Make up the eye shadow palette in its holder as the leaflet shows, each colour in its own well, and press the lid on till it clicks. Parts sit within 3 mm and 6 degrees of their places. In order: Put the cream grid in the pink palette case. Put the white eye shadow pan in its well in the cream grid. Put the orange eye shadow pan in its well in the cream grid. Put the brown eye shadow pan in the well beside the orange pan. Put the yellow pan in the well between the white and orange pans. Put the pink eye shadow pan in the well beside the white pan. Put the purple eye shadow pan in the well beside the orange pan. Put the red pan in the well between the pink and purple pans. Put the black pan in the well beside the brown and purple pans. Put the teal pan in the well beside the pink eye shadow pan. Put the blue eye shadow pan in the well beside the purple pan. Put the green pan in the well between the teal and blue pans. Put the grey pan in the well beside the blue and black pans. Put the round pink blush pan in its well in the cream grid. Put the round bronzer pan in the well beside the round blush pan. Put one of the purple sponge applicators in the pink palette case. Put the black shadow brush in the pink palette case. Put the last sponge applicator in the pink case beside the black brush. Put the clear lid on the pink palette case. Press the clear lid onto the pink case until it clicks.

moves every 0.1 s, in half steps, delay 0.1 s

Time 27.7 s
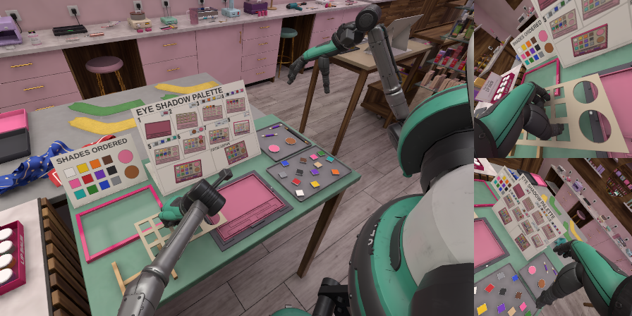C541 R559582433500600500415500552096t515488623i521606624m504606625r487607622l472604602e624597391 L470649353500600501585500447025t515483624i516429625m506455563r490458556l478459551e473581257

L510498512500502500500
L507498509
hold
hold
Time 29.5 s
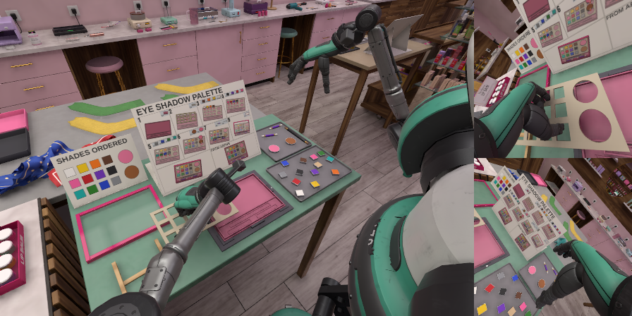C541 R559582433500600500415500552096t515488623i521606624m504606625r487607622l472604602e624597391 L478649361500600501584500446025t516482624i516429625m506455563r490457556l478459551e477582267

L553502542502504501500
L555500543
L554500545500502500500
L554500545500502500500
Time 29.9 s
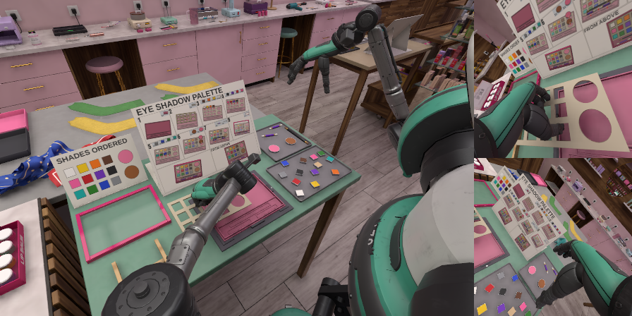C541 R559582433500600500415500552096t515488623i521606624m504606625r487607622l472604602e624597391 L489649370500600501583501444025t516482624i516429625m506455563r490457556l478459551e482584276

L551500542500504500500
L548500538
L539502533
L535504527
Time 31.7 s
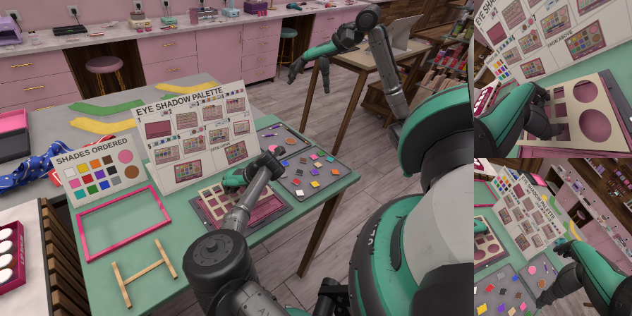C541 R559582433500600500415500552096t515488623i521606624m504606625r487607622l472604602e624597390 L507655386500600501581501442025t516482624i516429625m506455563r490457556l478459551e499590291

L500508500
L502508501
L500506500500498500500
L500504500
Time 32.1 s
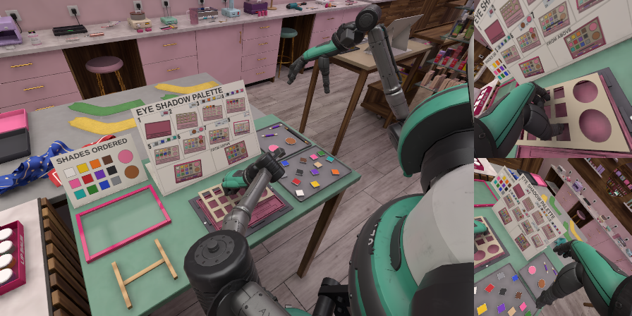C541 R559582433500600500415500552096t515488623i521606624m504606625r487607622l472604602e624597390 L507657386500600501582501442025t516482624i516429625m506455563r490457556l478459551e500591291

L501506498
L503506499
L500498500
hold
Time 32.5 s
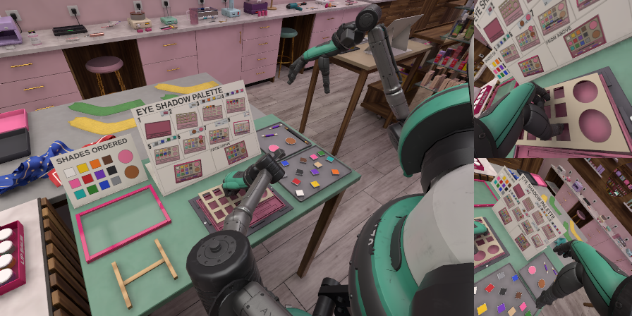C541 R559582433500600500415500552096t515488623i521606624m504606625r487607622l472604602e624597390 L507658386500600501582500443025t516482624i516429625m506455563r490457556l478459551e501591292

hold
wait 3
Li501510499
L500500500t501493499i500505499
Lt500501500i500501500
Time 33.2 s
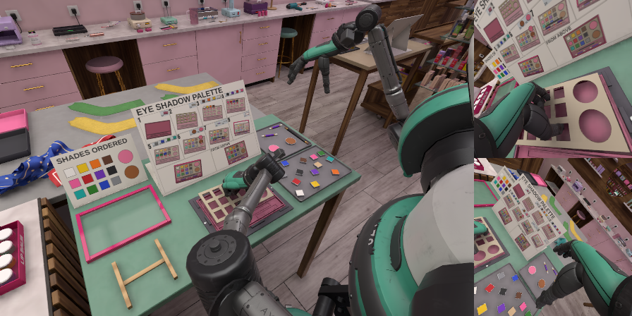C541 R559582433500600500415500552096t515488623i521606624m504606625r487607622l472604602e624597390 L507658386500600501582501443025t516482624i516429625m506455563r490457556l478459551e501591292

Li500500499
Lt500501500i500499500
Lt500501500i500498500
Li500499500
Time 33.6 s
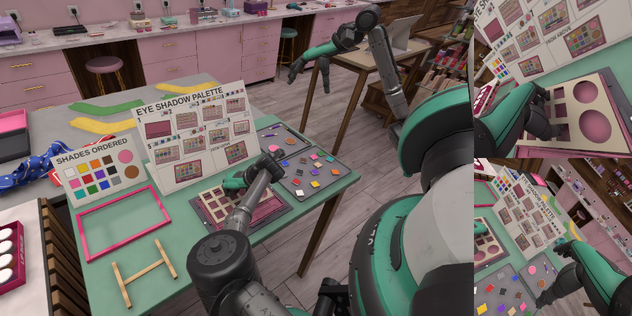C541 R559582433500600500415500552096t515488623i521606624m504606625r487607622l472604602e624597390 L507658386500600501582501443028t516484624i515427624m506455563r490457556l478459551e501591292

Lt500504500i500497500
hold
Lt500504500i501498500
hold
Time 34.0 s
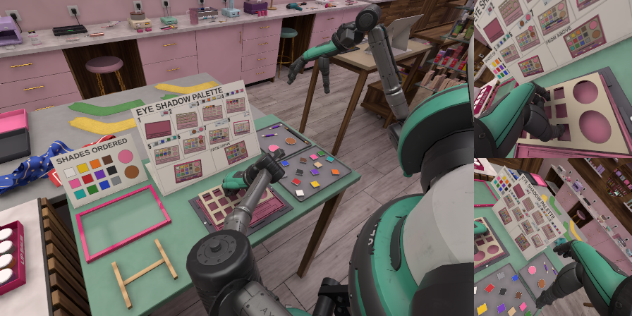C541 R559582433500600500415500552096t515488623i521606624m504606625r487607622l472604602e624597390 L507658386500600501582500443032t516486624i515425625m506455563r490457556l478459551e501591292

Lt500503500i500495501m500501504r500502504l501502502
Lt500501500m500502507r500501503l500502505
Lt499503500i499491501m500501507r500503504l500502505
Lt499498500i499496500m500500506r500501506l500501505
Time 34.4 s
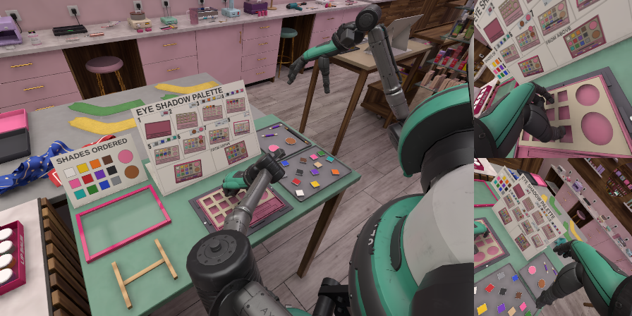C541 R559582433500600500415500552096t515488623i521606624m504606625r487607622l472604602e624597390 L507658386500600501582501443037t515490624i516420626m506457567r490459559l479460553e501591292

Lt500501500i500495500m500499504l500500504
Li500497499r500500504
Lt500504500i500495499m500500502r500500502
Lt500503500m500500501
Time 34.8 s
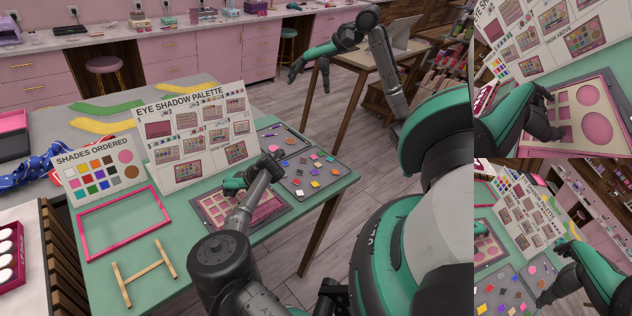C541 R559582433500600500415500552096t515488623i521606624m504606625r487607622l472604602e624597390 L507658386500600501582501443041t515491624i515414626m506456573r490460565l478461559e501591292

Li500499500
Li500501501
hold
Li500501500
Li500501500
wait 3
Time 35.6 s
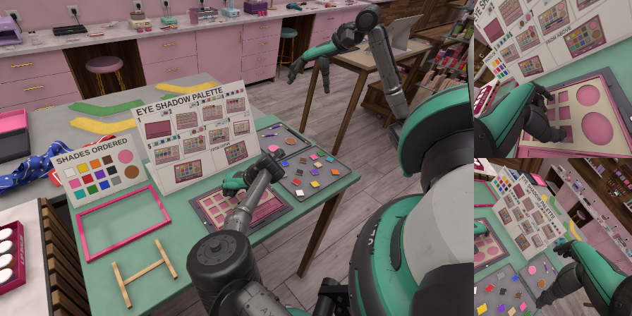C541 R559582433500600500415500552096t515488623i521606624m504606625r487607622l472604602e624597390 L507658386500600501582501443045t515494624i515412626m506456574r490460566l478461559e501591292

Ri499500500m500492500r500498500
Ri497500500m500470494r500475500l501490505
Ri495500500m501447474r501445484l504460505
Ri495500500m502450454r502441458l507438483
Rm502471458r502463446l506449456
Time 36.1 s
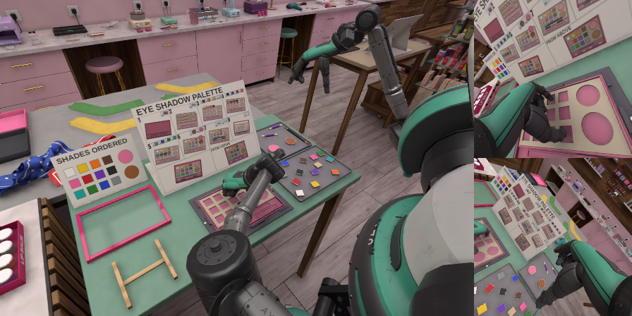C541 R559582433500600500415500553086t515488623i518605624m504572617r488577620l473589609e624597390 L507658386500600501582501443045t515494624i515413626m506456574r490460566l478461559e501591292

Rr501488463l503477457
Rl500498475
Rm500500498r500501497l500500494
Rm500500499l501500498
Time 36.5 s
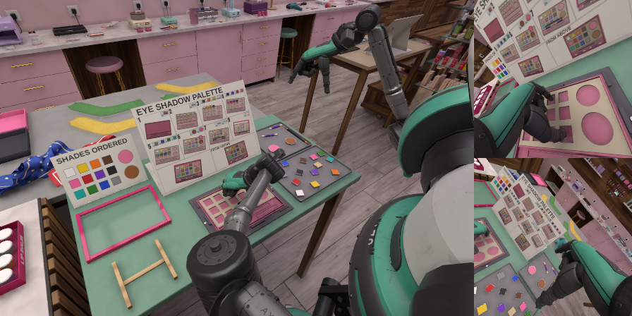C541 R559582433500600500415500553072t515488623i515605624m506544576r490540567l478538564e624597390 L507658386500600501582501443045t515494624i515412626m506456574r490460566l478461559e501591292

Rl501500498
Rl500501497
Rl500500499
Rl500500499
hold
Rt500501500 L501498498
R499504496500498500500 L501492498
R499512491500496500500t500502501i500498501e513502492 L498482499
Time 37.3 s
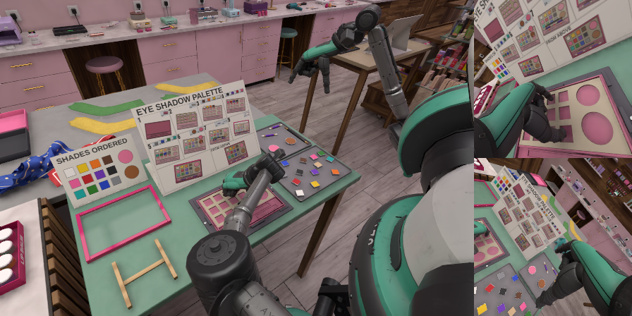C541 R559582433500600500415500552071t515489623i515605624m506544575r490541567l478539560e624597390 L507658386500600501582501443045t515494624i515413626m506456574r490460566l478461559e501591292

R501520485500494500500e524502485 L500472500
R503524480500490500500t500503501i500496501e530504483 L499464497
R502530475500488500500i500497501e532508477 L494458494501500498500
R501538473500486500500t500505501e531512473 L485458488503502497500
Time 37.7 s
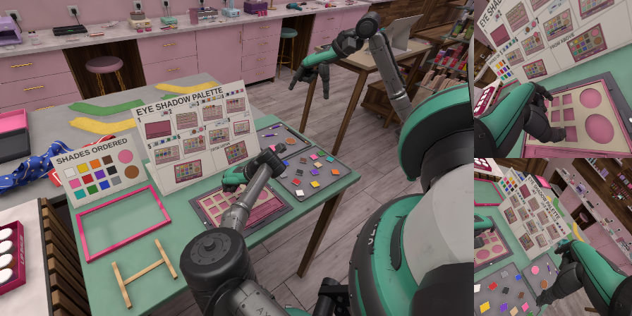C541 R559586430500600500412500548067t515491624i515602625m506544575r490541567l478539560e628598388 L507652385500600501582501443045t515494624i515413626m506456574r490460566l478461559e499589291

R500546470500484500500t500503501i500497501e522524468 L468464478507506492500
R500556466500482500500t500507502i500491502m500500499r500500499l501501499e512536462 L452478463511510487500
R498556463500480500500t500501500i500499500l501500500 L438486454514510486500
R499554461500480500500t500505499i500497499 L432486452516510485500
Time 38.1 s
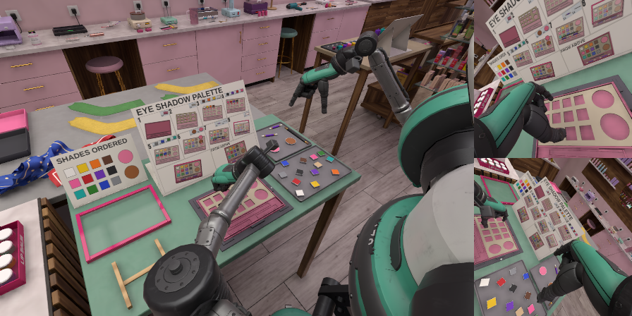C541 R560597423500600500407500537058t515496625i515596627m506544574r490541566l479539559e633603381 L500645380506600507579499439045t515494624i515413626m506456574r490460566l478461559e489587283

R501554462498480499500t500505499 L432488452516512485500
R502556465498480499500t500503499i500495499m500500501 L434488453516512485500
R502556465500480500500t500503500i500495500 L434490453516510485500
R503556463500480500500t500504498i500494497 L432490454516510485500
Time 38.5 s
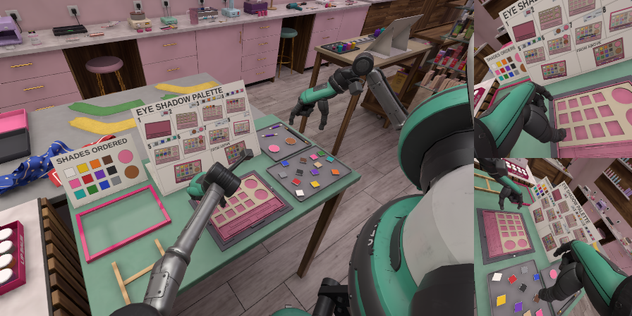C541 R560607417500600500403500525052t515501625i515594625m506544574r490541566l479539560e635609372 L488643372516597516575499433045t515494624i515413626m506456574r490460566l478461559e478587265

R503554463500480500500t500505496i500493493 L432490454514512484500
R500552464500480500500t500505493i500495492 L432488454514512484500
R500552464500482500500t500504493i500497492 L435490455516510485500
R503554463500482500500t500505491i500496492 L438492459514510486500
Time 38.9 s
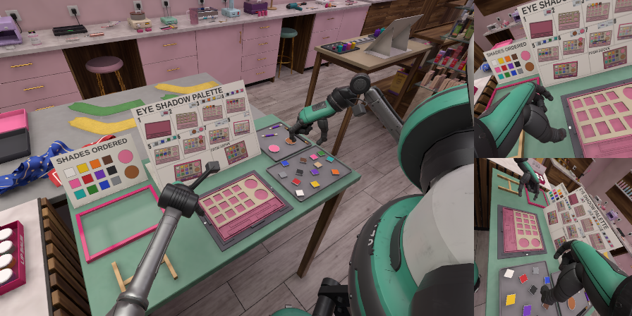C541 R560619408500600501400500509041t516508619i515584618m506544575r490541566l479539560e637614363 L473640361530592526568499427045t515494624i515413626m506456574r490460566l478461559e473585248

R503552463500482500500t500505491i500496493 L445494463513508488500
R504550465498482499500t500505492i501495494 L450492467513508488500
R503546469498484499500t500505494i501496496 L458494470510506489500
R501542473500486500500t500504497i500496498 L463494474510506491500
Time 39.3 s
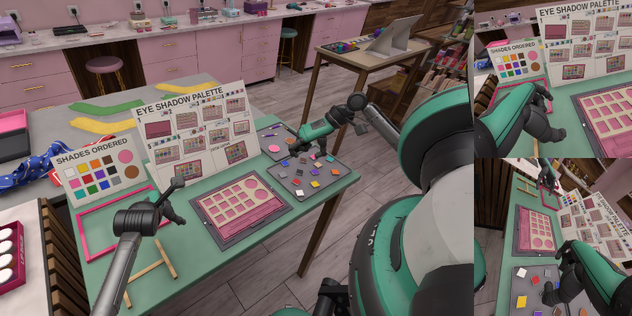C541 R560630401500600500400500496032t516514609i516578609m506544575r490541566l479539560e640616354 L462639354540586532563500423045t515494624i515413626m506456574r490460566l478461559e472583238

R502534477500488500500i500499499 L470496478506506494500
R503528480500488500500t501506499i501494499m500500497r500500498l500501498 L474496482505504493500
R502524484499490502500t501503500i500499500m500500499r500499500l500501500 L483494488504504495500
R501520485499492502500t500504499i500496499m500500499r500500499l500500499 L488496491503502497500
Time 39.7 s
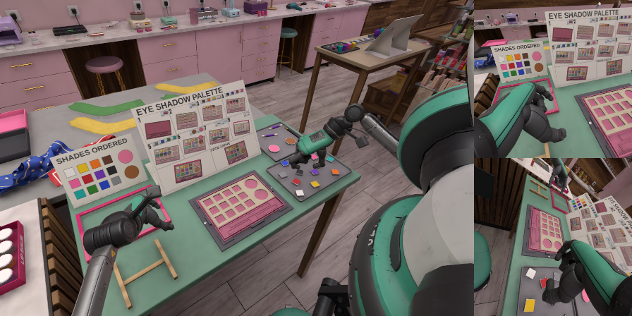C541 R561637396500600500401500487024t516520606i517573607m506544573r490541565l479539558e642616350 L456638350545582535561500421045t515494624i515413626m506456574r490460566l478461559e472584234

R500514489t500499500i500500501m500500501r500500501l500500501 L495498496
R498510493500496500500t499500500i500498500 L499500497
Rt501504499i501495499m500500498r500500498l500500499
Rt500499500i500499500m500500501r500500501l501500500
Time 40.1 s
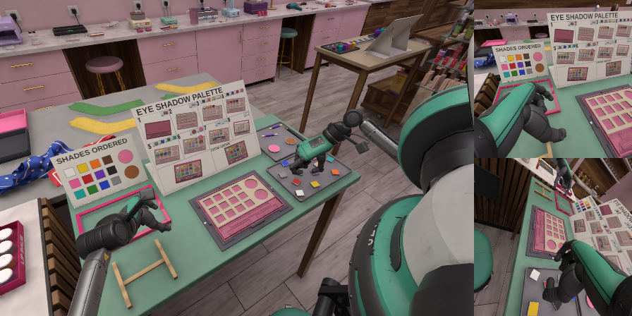C541 R561640394500600500401500483022t516521606i517572607m506544574r490540566l478539559e643616347 L455637349546582535560501420045t515494624i515413626m506456574r490460566l478461559e472584233

Rt501500501i500502501m500500501r500500501
hold
Rl500500501
hold
hold
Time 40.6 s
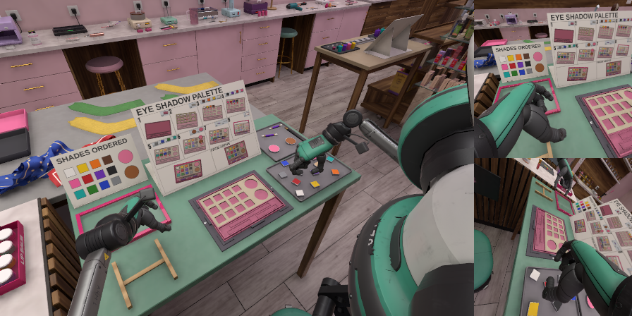C541 R561640394500600500401500483021t517522607i517572608m506544574r490540566l479539560e643616348 L455637349546582535560501420045t515494624i515413626m506456574r490460566l478461559e472584233

Rt500499501i500501502
Rt500495508i498508510
Rt501484515i498520516
Rt501474515i499526513
Rt498473508i500519506
Rt498482501
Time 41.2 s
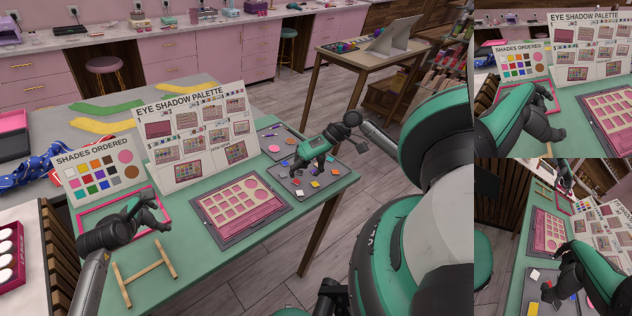C541 R560640394500600500401500483048t518506622i515594624m506544574r490540566l479539560e643616348 L455637349546582535560501420045t515494624i515413626m506456574r490460566l478461559e472584233

Rt498492499i501505499
Ri500504499
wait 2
R501500498500496500500t500509501i500495501
R500502500500492500500t500515501i500489501
